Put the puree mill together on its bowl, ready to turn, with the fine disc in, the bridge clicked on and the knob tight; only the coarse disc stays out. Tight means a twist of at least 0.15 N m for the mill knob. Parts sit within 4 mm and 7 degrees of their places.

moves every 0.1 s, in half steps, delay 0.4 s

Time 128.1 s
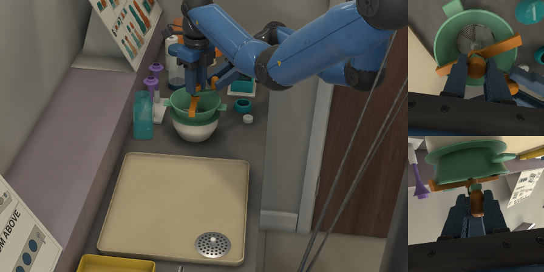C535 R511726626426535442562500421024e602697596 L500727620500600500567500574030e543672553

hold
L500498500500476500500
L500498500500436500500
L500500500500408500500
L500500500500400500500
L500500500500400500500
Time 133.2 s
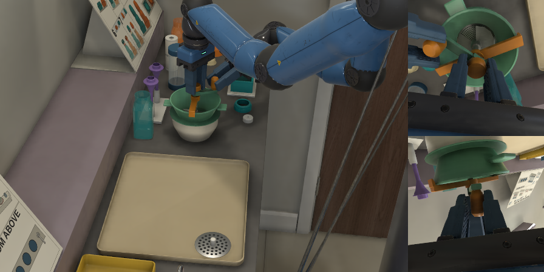C535 R511726626426535442562500421024e602697596 L500727620500600500433500426027e543671553

L500502500500528500500
L500502500500528500500
L500502500500528500500
L500502500500528500500
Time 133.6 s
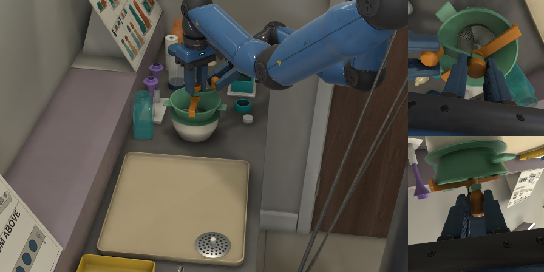C535 R511726626426535442562500421024e602697596 L500727620500600500418500442027e543671553

L500502500500530500500
L501502498500530500500
L501502498500528500500
L500502500500528500500
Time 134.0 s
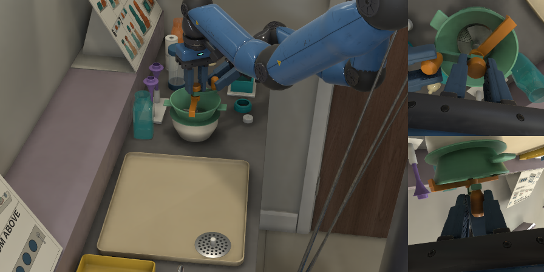C535 R511726626426535442562500421024e602697596 L500727620500600500408500461027e543671553

L500502500500528500500
L500502500500528500500
L500502500500528500500
L500502500500528500500
